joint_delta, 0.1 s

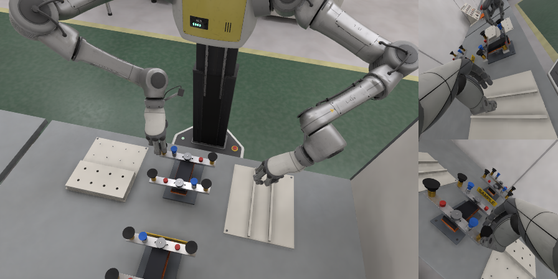R joints 82 48 -123 132 10 -67 123, 496 -89 134, 1 2 -100, 98 21 2, 24, tips 15 30 134, 25 70 135, 6 70 135, -11 47 60. L joints 36 74 -54 117 87 -44 -27, 540 295 134, 0 0 -100, -37 93 0, 40, tips 14 -23 134, 26 -79 135, 7 -79 135, -11 -43 71. Torso joints 883. Base. Camera 968 138 860, -59 -8 -80, -20 98 5

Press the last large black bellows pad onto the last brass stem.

R495498500495496500501485t500527490i498486496m500487495r500500500 Lt500500500i500500500m500500500r500500500 B500500500
